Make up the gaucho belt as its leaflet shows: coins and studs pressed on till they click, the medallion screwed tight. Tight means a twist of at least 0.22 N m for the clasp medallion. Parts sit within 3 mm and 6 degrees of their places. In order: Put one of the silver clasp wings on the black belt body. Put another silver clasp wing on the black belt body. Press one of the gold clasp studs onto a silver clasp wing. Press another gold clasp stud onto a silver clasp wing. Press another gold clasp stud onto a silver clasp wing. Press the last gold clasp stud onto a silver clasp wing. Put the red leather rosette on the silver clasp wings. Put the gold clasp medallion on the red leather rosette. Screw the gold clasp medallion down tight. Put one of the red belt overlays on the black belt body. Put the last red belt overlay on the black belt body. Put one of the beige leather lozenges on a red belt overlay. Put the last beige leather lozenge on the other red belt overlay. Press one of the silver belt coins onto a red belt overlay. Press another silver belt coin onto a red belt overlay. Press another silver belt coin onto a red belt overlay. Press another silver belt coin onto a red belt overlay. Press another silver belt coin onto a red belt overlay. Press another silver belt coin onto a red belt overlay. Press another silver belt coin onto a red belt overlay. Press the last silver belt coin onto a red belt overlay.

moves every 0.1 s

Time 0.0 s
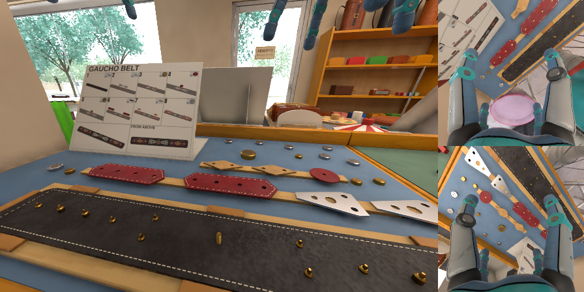C522 R532484304500600500402500519126t500427623i572500623m500572623r428500623e593458276 L455470314500600500598500481126t500573623i573500623m500427623r427500623e393449296

R500499499 L500499499
B498500506
R500498499 B491500520
L499497497 B484500538
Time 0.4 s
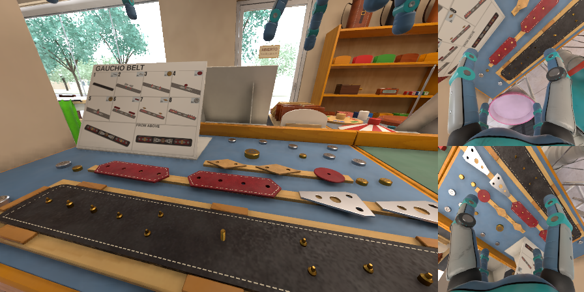C522 R533484304500600499402500519126t500427623i572500623m500572623r428500623e594457275 L455470314500600499598500481126t500573623i573500623m500427623r427500623e394449297

R497497495 L497497495 B480500550
L498498497 B480502553
R500500502 B484504547
B491505535
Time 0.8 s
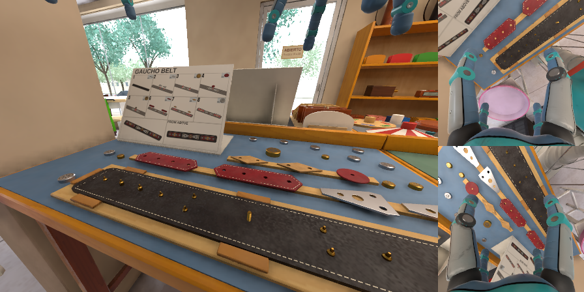C522 R532484304500600500402500519126t500427623i572500623m500572623r428500623e594458276 L454470314500600500598500481126t500573623i573500623m500427623r427500623e394449297

hold
hold
R501498498 L502498499
hold
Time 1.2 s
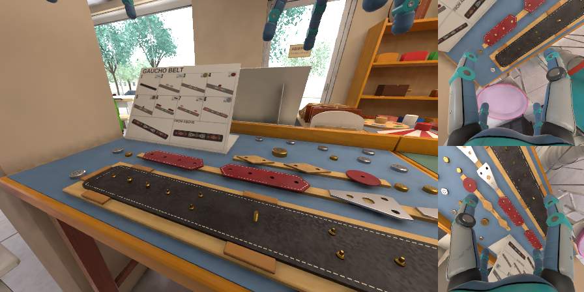C522 R532484304500600500402500519126t500427623i572500623m500572623r428500623e593458276 L455470314500600500598500481126t500573623i573500623m500427623r427500623e393449296

R500498498 L500498498
hold
hold
hold
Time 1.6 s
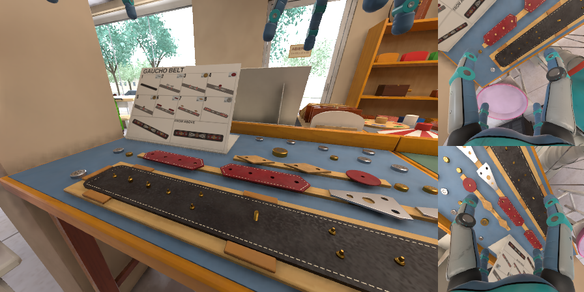C522 R532484304500600500402500519126t500427623i572500623m500572623r428500623e593458276 L455470314500600500598500481126t500573623i573500623m500427623r427500623e393449295

hold
B500500500
Ri502500499r498500499
Ri509500496r491500496
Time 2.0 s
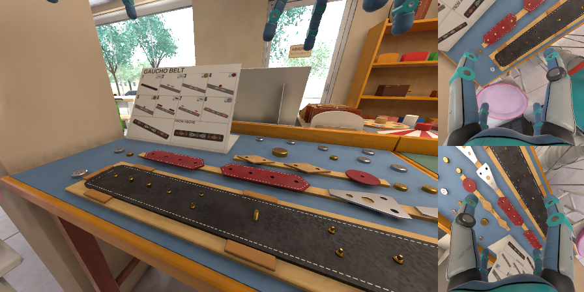C522 R532484304500600500402500519126t500427623i573500623m500572623r427500623e593458276 L455470314500600500598500481126t500573623i573500623m500427623r427500623e393449296

Ri512500494r488500494
Ri520500488r480500488
hold
Ri513500491r487500491
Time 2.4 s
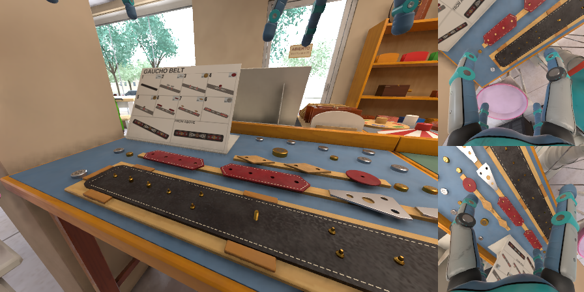C522 R532484304500600500402500519126t500427623i590500614m500572623r410500614e593458276 L455470314500600500598500481126t500573623i573500623m500427623r427500623e393449296

hold
hold
R502500499500499500500t500501500m500499500
R509506497500494500500t500509500m500491500e512497494
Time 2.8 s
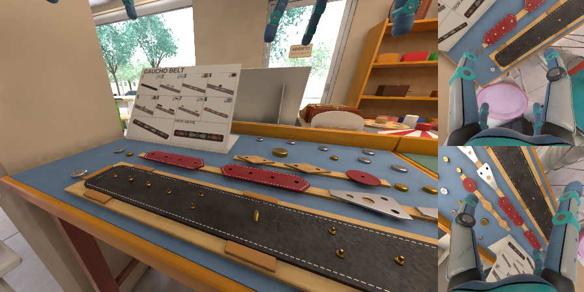C522 R533485304500600500401500517126t500428623i595500610m500572623r405500610e594458276 L455470314500600500598500481126t500573623i573500623m500427623r427500623e393449296

R519514494500487500500t500512500m500488500e525494487
R531524490500480500500t500511500m500489500e536495480
R540532487500475500500t500509499m500490499e543503475
R544535486500472500500t500507500m500489500e543516474
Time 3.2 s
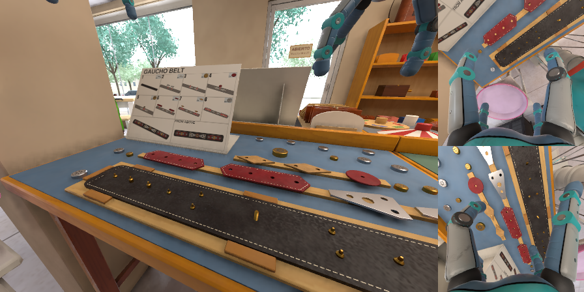C522 R547497300500600500401500486102t500442623i595500610m500558623r405500610e608457269 L455470314500600500598500481126t500573623i573500623m500427623r427500623e393449296

R545533487500472500500t500505500m500489500e540522473
R545533489500472500500t500505500m500488500e538522470
R544533491500471500500t500506500m500489500
R544533490500471500500t500507500m500496500
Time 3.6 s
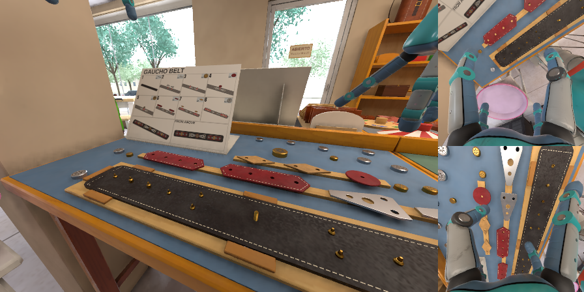C522 R566512296500600500416500446082t500449623i595500610m500545623r405500610e624466256 L455470314500600500598500481126t500573623i573500623m500427623r427500623e393449296

R544533489500472500500t500508500m500495500
R543533489500472500500t500508500m500496500
R543534489500472500500t500504500m500499500
R540531489500473500500t500505500i501500499m500486498r499500499
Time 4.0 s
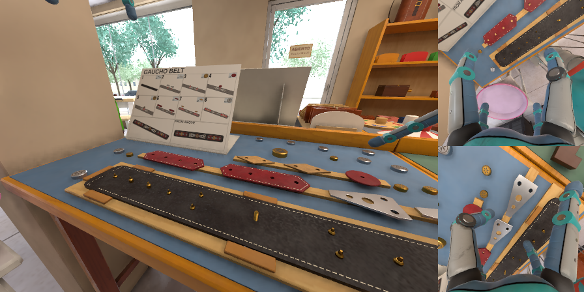C522 R585527292499600500444499417072t500456623i595500610m500542623r405500610e635473241 L455470314500600500598500481126t500573623i573500623m500427623r427500623e393449296

R535527489500475499500t500503500i502500498m500499500r498500498
R523522492501483499500t500507499i501500499m500490498r499500499
R512518496500490500500t500501500i502500498m500505501r498500498
R505511499m500504500
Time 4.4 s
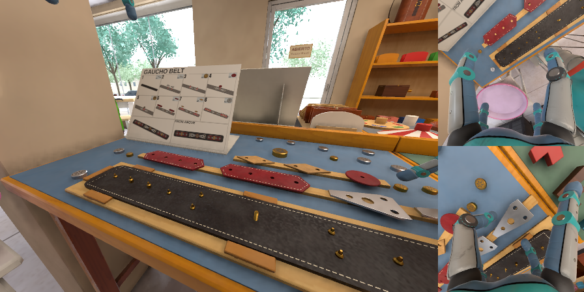C522 R594537289500600499464499407061t500461623i594500610m500536623r406500610e639476233 L455470314500600500598500481126t500573623i573500623m500427623r427500623e393449296

R501504499500499500500i503500497r497500497
hold
hold
hold
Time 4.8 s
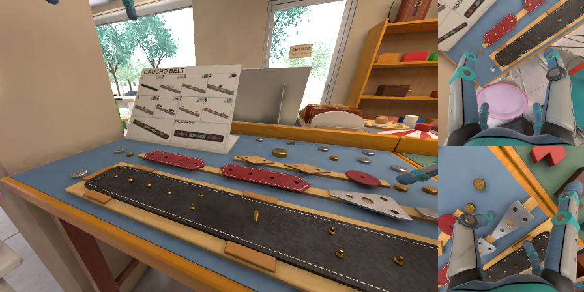C522 R594538289500600500464499407067t500459623i594500610m500540623r406500610e639476233 L455470314500600500598500481126t500573623i573500623m500427623r427500623e393449296

Ri502500498
hold
hold
R500497499
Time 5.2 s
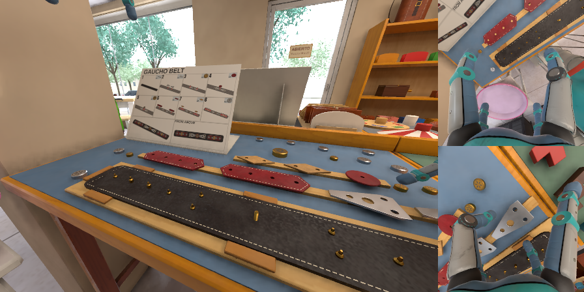C522 R594538289500600500464499407067t500459623i594500611m500540623r406500610e639476233 L455470314500600500598500481126t500573623i573500623m500427623r427500623e393449296

R500496499
hold
hold
R500498499
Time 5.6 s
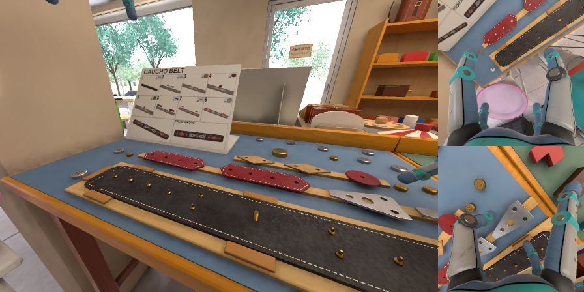C522 R594537289500600500464500407067t500459623i594500611m500540623r406500610e639476233 L455470314500600500598500481126t500573623i573500623m500427623r427500623e393449296

hold
R499502498t500505500m500495500r498500498
R498512497
R497519497t500505500
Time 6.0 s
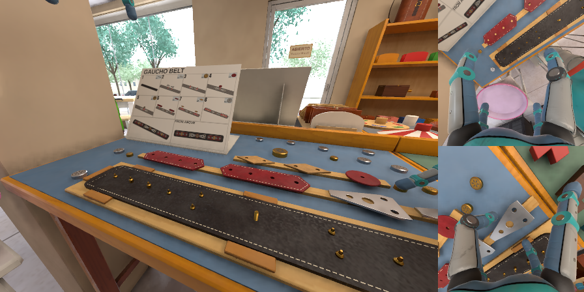C522 R594540288500600500464499407061t500463623i594500611m500538623r406500611e639477233 L455470314500600500598500481126t500573623i573500623m500427623r427500623e393449296

R498519498501500500500t500505500m500495500
R498515498t500505500m500495500
R499508498t500506500m500495500
R499502499t500505500m500495500
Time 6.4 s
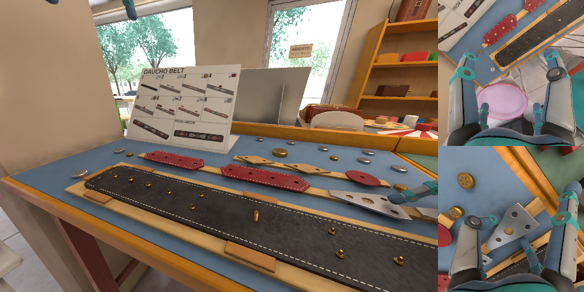C522 R593547288500600500464500407049t500469623i594500611m500532623r406500611e639481233 L455470314500600500598500481126t500573623i573500623m500427623r427500623e393449296

Rt500506500m500495500
Rt500501500m500495500
Rt500499500m500495500
Rm500495500
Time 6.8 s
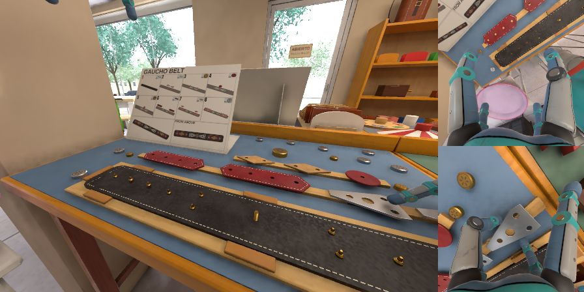C522 R593547288500600500464500407043t500471624i594500611m500527623r406500611e638481233 L455470314500600500598500481126t500573623i573500623m500427623r427500623e393449296

Rt500504499i502500498m500497499r498500498
Rt500508498i499500500m500494498r501500500
Ri498500502r502500502
Ri497500502m500494498r503500502
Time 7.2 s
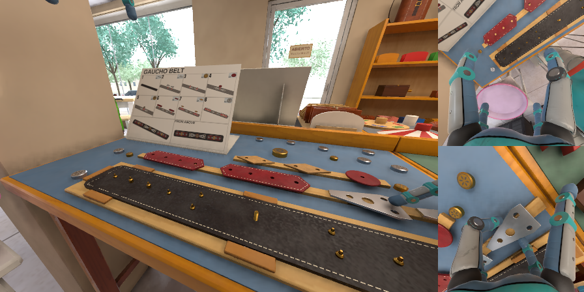C522 R593547288500600500464500407040t500473623i591500613m500526623r409500613e638481233 L455470314500600500598500481126t500573623i573500623m500427623r427500623e393449296

R500496499i498500501m500493498r502500501
R501489499
R501480499i496500503r504500503
R499474499500501500500i494500504r506500504
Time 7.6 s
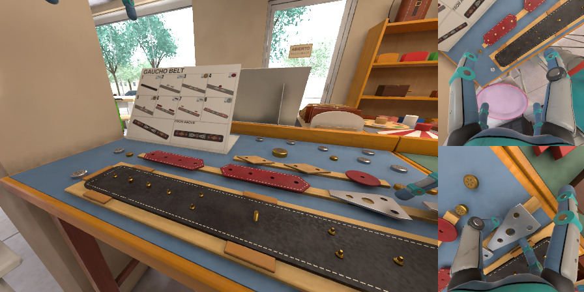C522 R593542288500600500464500407040t500473623i588500615m500526623r412500615e639479232 L455470314500600500598500481126t500573623i573500623m500427623r427500623e393449296

R494474500500505500500
R484481501500514500500i497500502r503500502
R472489502500525500500i498500501r502500501
R459495503500537500500
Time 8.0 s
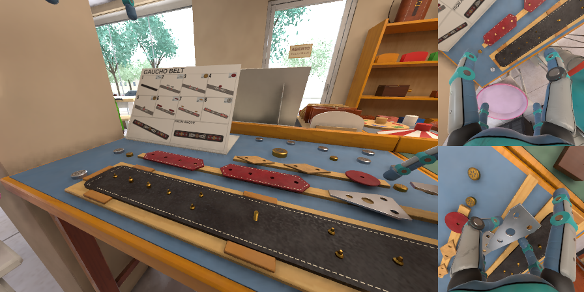C522 R585536289500600500440500420040t500473623i584500618m500526623r416500618e637477236 L455470314500600500598500481126t500573623i573500623m500427623r427500623e393449296

R450497504500545500500
R446497504499549500500
R446497504500550500500
R447498504500550500500
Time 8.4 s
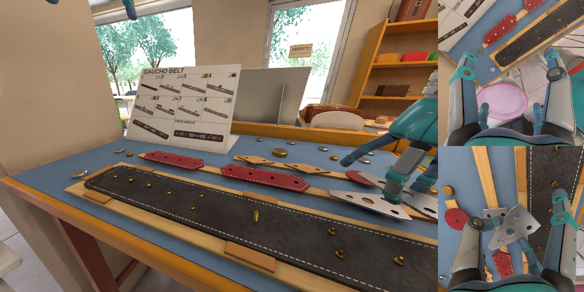C522 R565535290500600500405500470040t500473623i583500618m500526623r417500618e627483253 L455470314500600500598500481126t500573623i573500623m500427623r427500623e393449296

R447500503500551500500
R446500503500551500500
R446499504500551500500
R446498504500551500500
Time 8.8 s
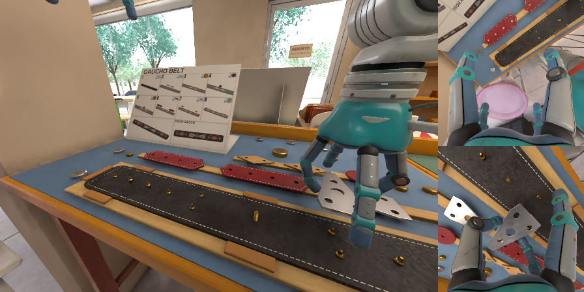C522 R539536292501600499414501551040t500473623i583500618m500526623r417500618e609489268 L455470314500600500598500481126t500573623i573500623m500427623r427500623e393449296

R445498504501552500500
R444498504501551501500
R443498505501551501500
R444497505500551500500e446502516
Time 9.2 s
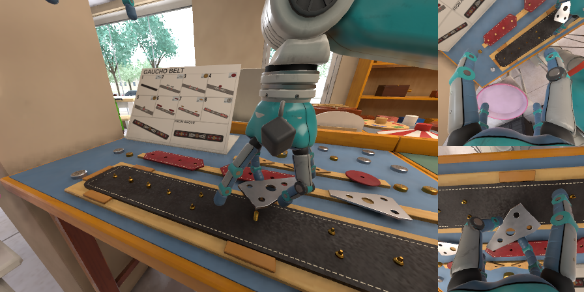C522 R515536294500600500472500596040t500473623i583500618m500526623r417500618e587492278 L455470314500600500598500481126t500573623i573500623m500427623r427500623e393449296

R446497504500548500500
R452498502500543500500
R463502500501534501500
R477508498501522501500
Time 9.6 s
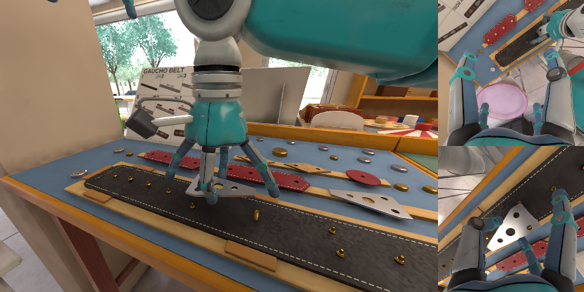C522 R496537295500600500528500596040t500473623i583500618m500526623r417500618e567493281 L455470314500600500598500481126t500573623i573500623m500427623r427500623e393449296

R488512498500512500500
R495509499500505500500
R499505500
R500501499
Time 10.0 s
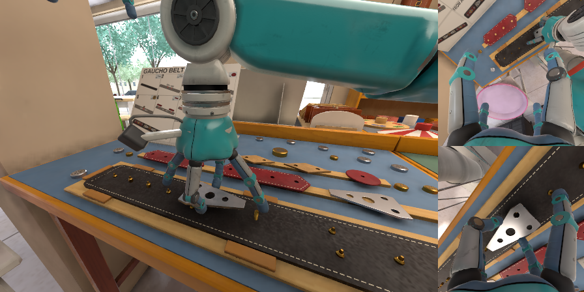C522 R494541295500600499535500593040t500473623i583500618m500526623r417500618e564496280 L455470314500600500598500481126t500573623i573500623m500427623r427500623e393449296

R500500499
hold
R500499499
hold
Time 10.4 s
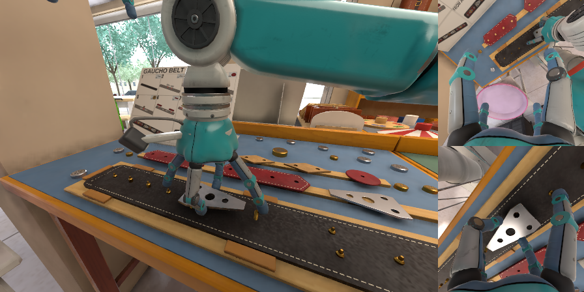C522 R494541295500600499535501594040t500473623i583500618m500526623r417500618e564496280 L455470314500600500598500481126t500573623i573500623m500427623r427500623e393449296

hold
R501498499
R502498498
R502499499
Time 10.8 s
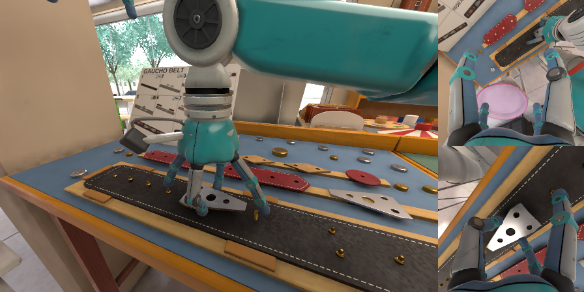C522 R495541295500600499535500594040t500473623i583500618m500526623r417500618e565496280 L455470314500600500598500481126t500573623i573500623m500427623r427500623e393449296

R501500499
R500501500
R500502499
R500503499
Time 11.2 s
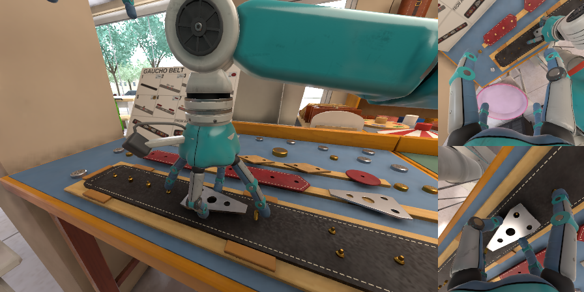C522 R495543295500600499535500594040t500473623i583500618m500526623r417500618e565497280 L455470314500600500598500481126t500573623i573500623m500427623r427500623e393449296

R500503499
hold
hold
R500498499t500503499m500494498
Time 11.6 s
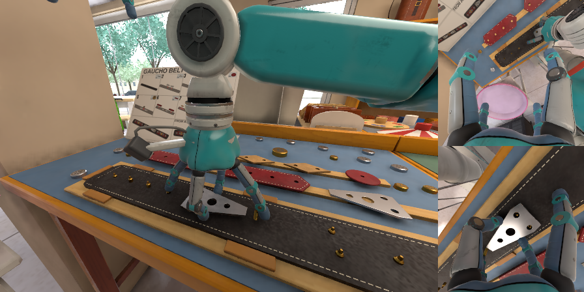C522 R495544295500600500535500594040t500473623i583500618m500526623r417500618e565498279 L455470314500600500598500481126t500573623i573500623m500427623r427500623e393449296

R499496499t500501500m500498500
R499490499t500499500m500501500
R500482499t500498500m500502500
R503478500t500496500i501500500m500504500r499500500
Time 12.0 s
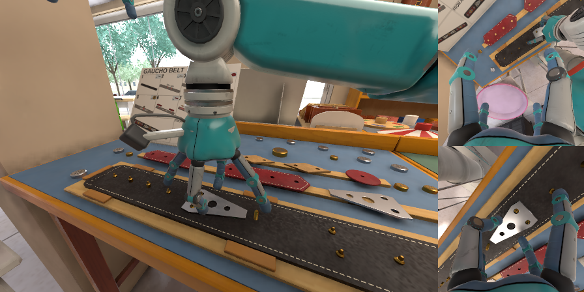C522 R495539295500600500535500594042t500472623i583500618m500527623r417500618e565496280 L455470314500600500598500481126t500573623i573500623m500427623r427500623e393449296

R507480500t500488500i507500496m500512500r493500496e509482504
R518488501500501500500t500488500i510500493m500512500r490500493e518480504
R530496502t500491500i508500494m500510500r492500494
R544500501i506500494r494500494
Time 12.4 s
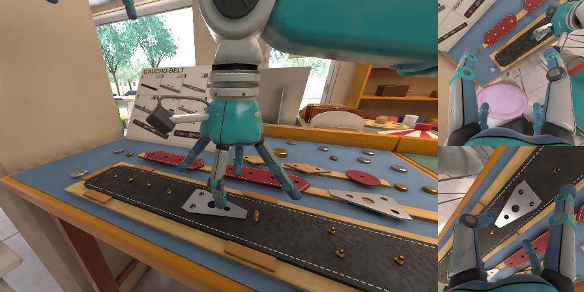C522 R505536296500600500536500593065t500460623i591500613m500539623r409500613e573490281 L455470314500600500598500481126t500573623i573500623m500427623r427500623e393449296

R553499499i506500495r494500495
R557498498
R557498498
R556498499
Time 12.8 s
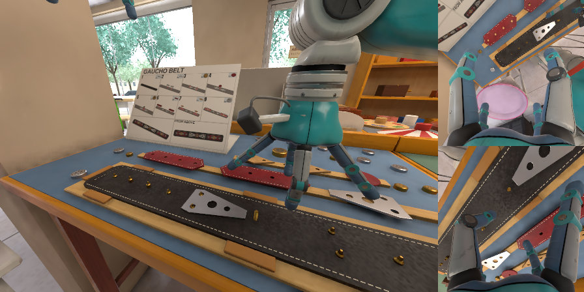C522 R529536296500600500536500593067t500459623i596500609m500540623r404500609e595491275 L455470314500600500598500481126t500573623i573500623m500427623r427500623e393449296

R555497500500501499500
R553497501
R551496503
R549496503
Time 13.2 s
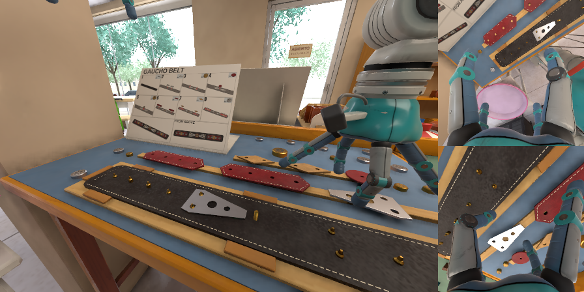C522 R549535297500600500537500593067t500459623i596500609m500540623r404500609e613490265 L455470314500600500598500481126t500573623i573500623m500427623r427500623e393449296

R546497503e530490475
R532501502
R517504501500501500500
R507504500
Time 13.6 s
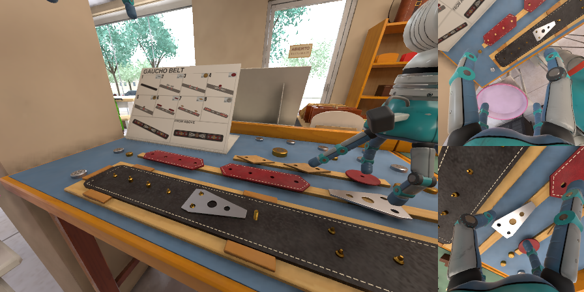C522 R564536298500600500537500593067t500459623i596500609m500540623r404500608e623487257 L455470314500600500598500481126t500573623i573500623m500427623r427500623e393449296

R504502500
hold
hold
hold
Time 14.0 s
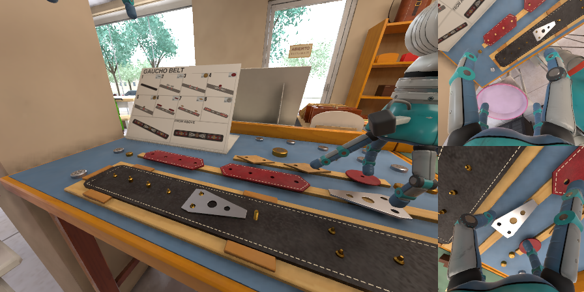C522 R564537298500600500538500593067t500459623i596500609m500540623r404500608e623488256 L455470314500600500598500481126t500573623i573500623m500427623r427500623e393449296

hold
R500509501t500505500m500496500
R499519502m500495500
R499520501t500505500m500495500
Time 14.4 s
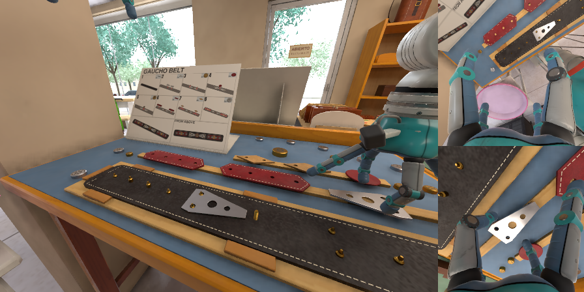C522 R564541299500600500537500593062t500463624i596500609m500538623r404500608e623490256 L455470314500600500598500481126t500573623i573500623m500427623r427500623e393449296

R500516501t500506500m500495500
R500510501t500506500m500495500
R500504500t500506500m500495500
R500500500t500506500m500494500
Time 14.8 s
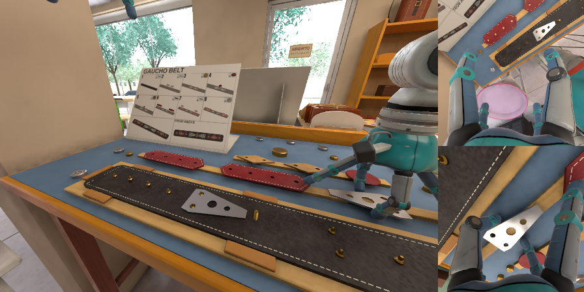C522 R564547299500600500537500593048t500470624i596500609m500532623r404500608e622493256 L455470314500600500598500481126t500573623i573500623m500427623r427500623e393449296

Rt500506500m500494500
Rt500504500m500494500
Rt500500499m500494500
Rt500503499m500497499
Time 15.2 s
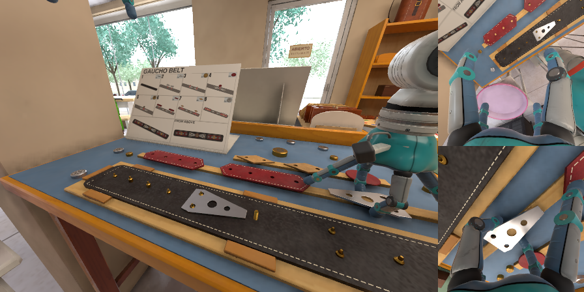C522 R564547300500600500538500593041t500473623i596500609m500527624r404500608e622493256 L455470314500600500598500481126t500573623i573500623m500427623r427500623e393449296

Rt500506498i498500502m500494498r502500502
Ri497500503m500496498r503500503
Ri496500504m500495498r504500504
R500497499i496500503m500494498r504500503
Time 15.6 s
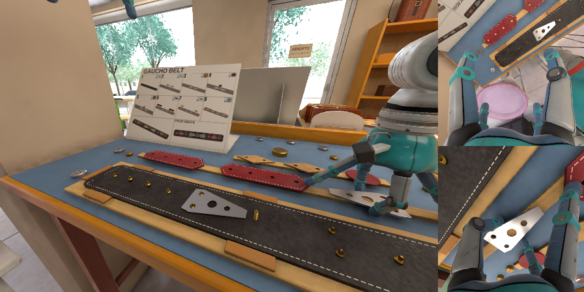C522 R564547300500600500538500593040t500475623i593500611m500528623r407500611e622493256 L455470314500600500598500481126t500573623i573500623m500427623r427500623e393449296

R500491499t500504499
R499484498i499500501r501500501
R499477497
R497474496i502500499m500493498r498500499
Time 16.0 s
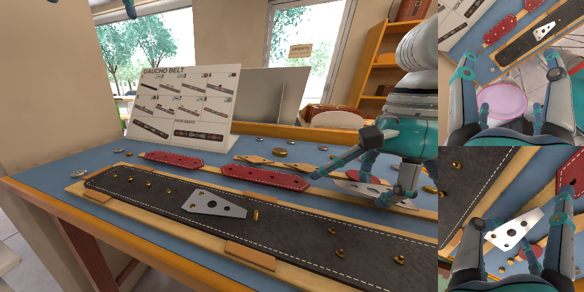C522 R564540299500600500538500593040t500474623i590500614m500528623r410500614e622490256 L455470314500600500598500481126t500573623i573500623m500427623r427500623e393449296

R490478494t500505498m500492497
R480486490i499500500r501500500
R467493484i499500501r501500501
R458498479500499500500i498500502r502500502
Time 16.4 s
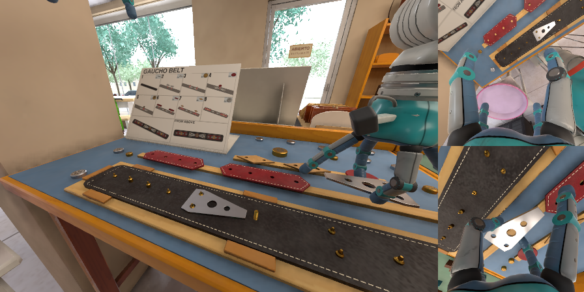C522 R556536295500600500538500593039t500474623i589500614m500527623r411500614e619489260 L455470314500600500598500481126t500573623i573500623m500427623r427500623e393449296

R453499476i496500503m500493498r504500503
R452499475500499500500t500506498i498500501r502500501
R457498478500499500500
R465498481500499500500i500500499r501500500
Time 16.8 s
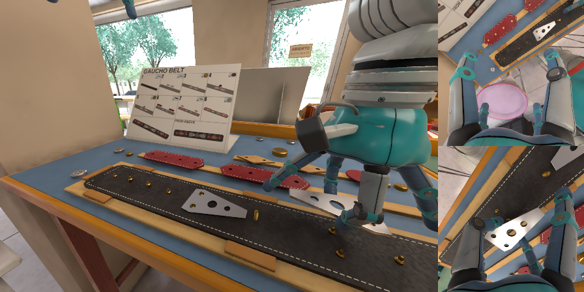C522 R535536284500600500536500593039t500475623i587500616m500527623r413500616e606492269 L455470314500600500598500481126t500573623i573500623m500427623r427500623e393449296

R477504487i498500501r502500501
R487511492i496500502r504500502
R494510496
R497506499
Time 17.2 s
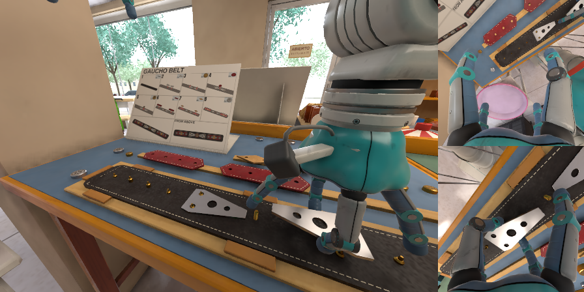C522 R529540281500600500536500593039t500475623i583500618m500527623r417500618e600495271 L455470314500600500598500481126t500573623i573500623m500427623r427500623e393449296

R499502500
R499501500
hold
hold
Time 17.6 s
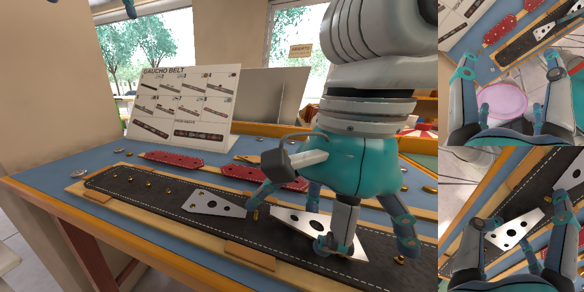C522 R529541282500600500536500593039t500475623i583500618m500527623r417500618e600496271 L455470314500600500598500481126t500573623i573500623m500427623r427500623e393449296

hold
R499498500500499500500
R498498500500498500500
R498499500
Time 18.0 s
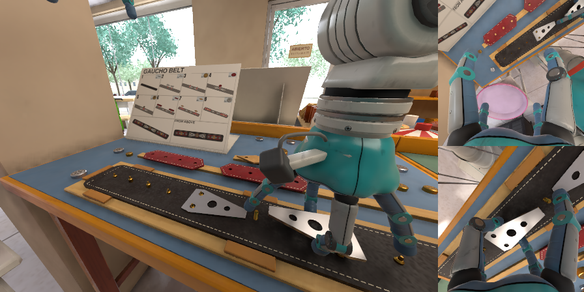C522 R529541282500600500534500594039t500475623i583500618m500527623r417500618e600496272 L455470314500600500598500481126t500573623i573500623m500427623r427500623e393449296

R499500500
R500501499
R500502499
R500502499
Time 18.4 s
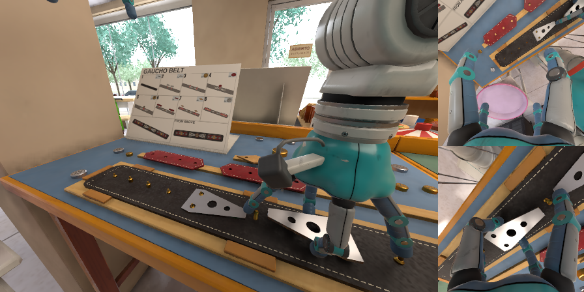C522 R529543282500600500534500594039t500475623i583500618m500527623r417500618e600497271 L455470314500600500598500481126t500573623i573500623m500427623r427500623e393449296

R500502500
hold
R499499499
hold
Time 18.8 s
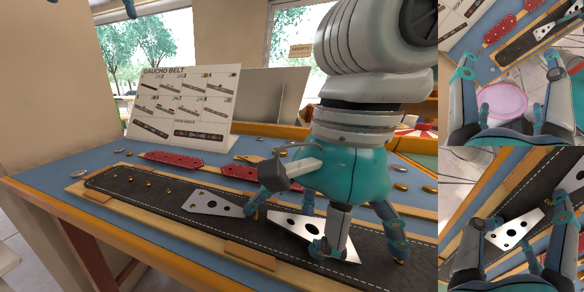C522 R529544282500600500534500594039t500475623i583500618m500527623r417500618e600497271 L455470314500600500598500481126t500573623i573500623m500427623r427500623e393449296

R500498499
Rt500504499m500494498
R500498499t500501500m500498500
Rt500499500m500501500
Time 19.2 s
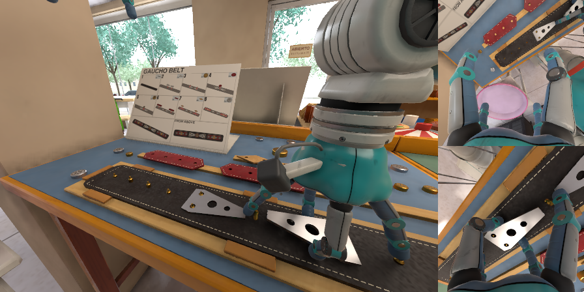C522 R529544282500600500534500594040t500474624i583500618m500528623r417500618e600497271 L455470314500600500598500481126t500573623i573500623m500427623r427500623e393449296

Rt500498500m500502500
Rt500497500m500504500
Rt500495500m500505500
Rt500492500i506500496m500506500r493500496
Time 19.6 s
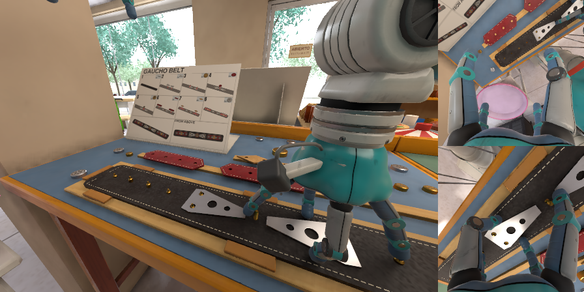C522 R529544282500600500534500594048t500470624i583500618m500531623r417500618e600497271 L455470314500600500598500481126t500573623i573500623m500427623r427500623e393449296

Ri510500494m500505500r490500494
Ri511500493r489500493
Ri508500494r493500494
R499497499r496500496
